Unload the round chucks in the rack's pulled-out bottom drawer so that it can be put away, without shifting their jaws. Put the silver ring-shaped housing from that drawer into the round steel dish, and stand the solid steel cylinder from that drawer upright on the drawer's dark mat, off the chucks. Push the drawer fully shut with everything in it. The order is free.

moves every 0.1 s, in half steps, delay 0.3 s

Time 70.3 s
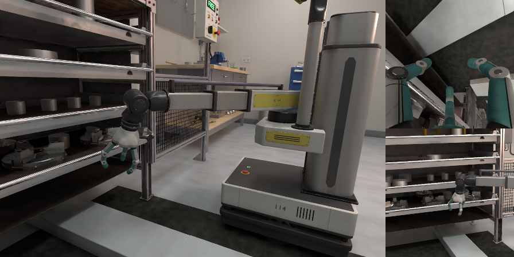C512 R436577445471595514505516401083t500450647i542524647m457525647e475522447

Rt500489500i510506500m490506500
Rt500488500i510506500m490506500
Rt500488500i510506500m490506500
R500520498t500489499i509506499m490505499
Rt500494500
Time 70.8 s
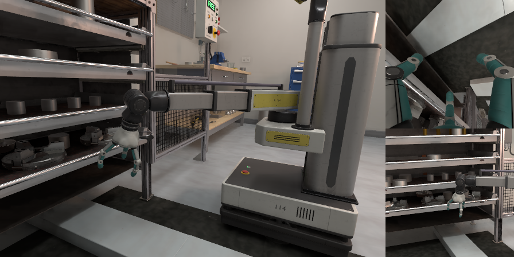C512 R436577445471595514505516401119t500432647i558534647m442534647e475522447

hold
Ri501500500
hold
hold
hold
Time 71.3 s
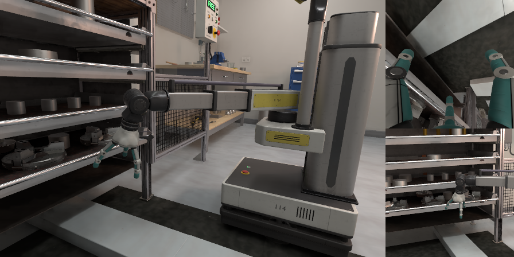C512 R436577445471595514505516401142t500418647i570541646m429541646e475521447

hold
hold
hold
hold
hold
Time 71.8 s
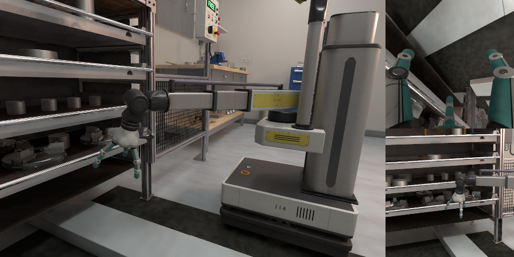C512 R436577445471595514505516401142t500418647i571541646m429541646e475521447

hold
hold
hold
hold
hold
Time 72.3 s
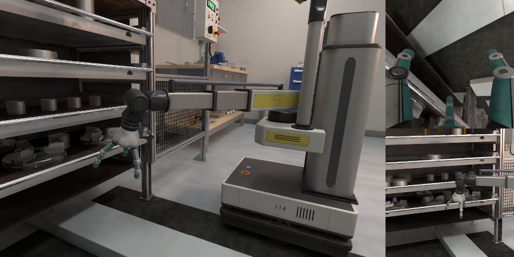C512 R436577445471595514505516401142t500418647i571541646m429541646e475521447

done
